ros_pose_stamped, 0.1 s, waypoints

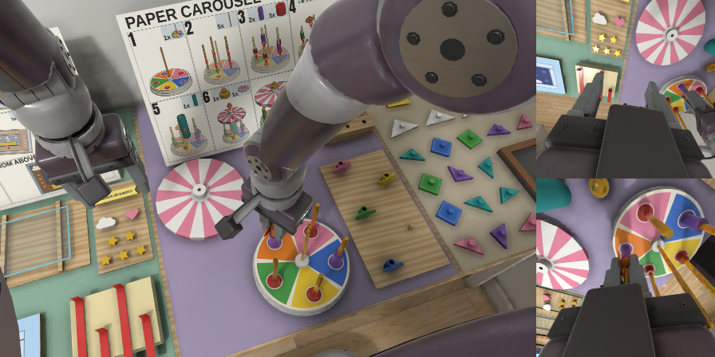R 388 20 892, 0 0 -100, -82 -58 0, 15. L 464 235 1011, 0 0 -100, 0 -100 0, 66. Base. Camera 149 109 1469, 49 -16 -86, -31 -95 0
right_pose: {position: {x: 0.3875, y: 0.0199, z: 0.8923}, orientation: {x: 0.888, y: -0.459, z: -0.001, w: 0.000}}
right_gripper: {position: 0.0154}
left_pose: {position: {x: 0.4644, y: 0.2347, z: 1.0107}, orientation: {x: 1.000, y: 0.001, z: -0.002, w: 0.002}}
left_gripper: {position: 0.0662}
base: {forward: 0.0000, left: 0.0000, turn_left: 0.000}

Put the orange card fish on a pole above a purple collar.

right_pose: {position: {x: 0.3873, y: 0.0199, z: 0.8924}, orientation: {x: 0.889, y: -0.459, z: 0.000, w: -0.001}}
right_gripper: {position: 0.0386}
left_pose: {position: {x: 0.4643, y: 0.2338, z: 1.0109}, orientation: {x: 1.000, y: 0.001, z: -0.002, w: 0.002}}
base: {forward: -0.0003, left: 0.0000, turn_left: 0.000}
